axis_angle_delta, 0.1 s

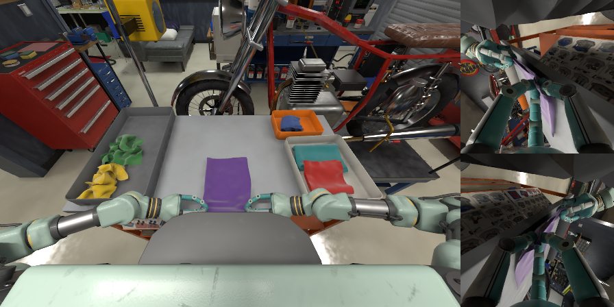R 287 -70 919, 12 87 -49, 37 42 83, 0, tips 0 -9 148, 7 6 148, -3 6 147. L 285 99 918, 14 -86 -49, -39 41 -83, 0, tips 0 9 148, 5 -5 148, -3 -7 148. Base. Head 0 52. Camera 100 0 1486, 61 0 -79, 0 -100 0

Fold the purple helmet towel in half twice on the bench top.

right position: 0.6 -0.1 1.7; rotation: 0.21 0.98 0.00 9.7; gripper: 1.2; thumb: 0.0 1.9 -1.1; index: -2.1 -1.4 -1.5; middle: 1.7 -1.4 -1.3
left position: 0.6 0.1 1.8; rotation: -0.26 0.96 -0.03 9.6; gripper: 1.3; thumb: 0.0 -1.8 -1.0; index: -1.9 1.3 -1.4; middle: 1.9 1.5 -1.5
base: 0.0 0.0 0.0
head: -0.1 0.0
